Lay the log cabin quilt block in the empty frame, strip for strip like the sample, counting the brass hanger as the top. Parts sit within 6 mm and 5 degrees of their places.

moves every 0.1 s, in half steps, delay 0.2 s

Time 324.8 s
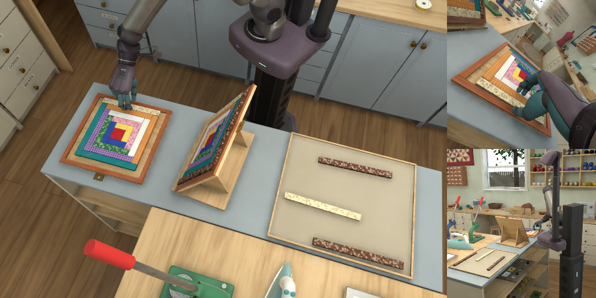C563 R418745421495598482476482405032t515520625i524568625m506568625r490540559l479539554e476628455

R613406440502498496500r500500502
R621400436502496496500t500501500r500500502
R624396435503496494500r500500502l501500502
R624396435503496494500r500500502
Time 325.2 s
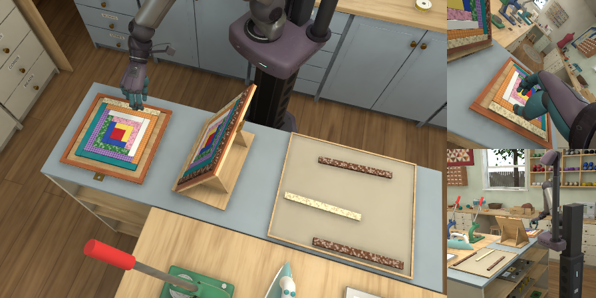C563 R433732413496598483476482405028t515524624i524568625m506568625r490540564l478539557e491616454

R622394434503496494500
R619394436503494494500l500500501
R619392436501494492500
R617392436503496492500
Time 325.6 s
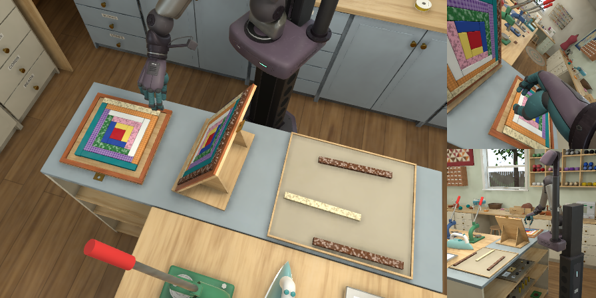C563 R453715402499599484477484404028t515525624i524568625m506568625r490540566l479539559e513605460

R617392436503496492500
R619392436
R619392436503498494500
R620394434
